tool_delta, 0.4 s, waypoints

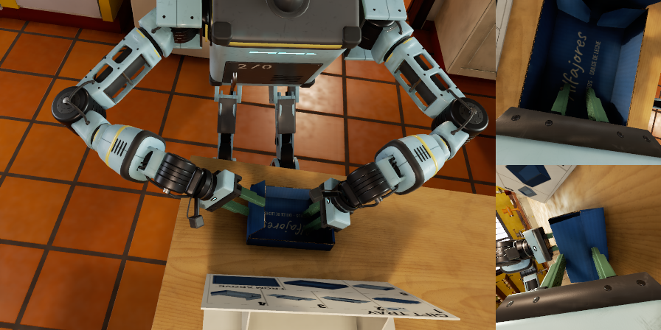R 85 872 487, 84 55 -4, -55 84 2, 50. L 230 925 481, -43 90 2, 4 0 100, 31. Base. Camera 942, 7 82 57, 100 -9 0

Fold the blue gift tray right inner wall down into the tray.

R501501504481500500499 L495500511500499500500 B500500500
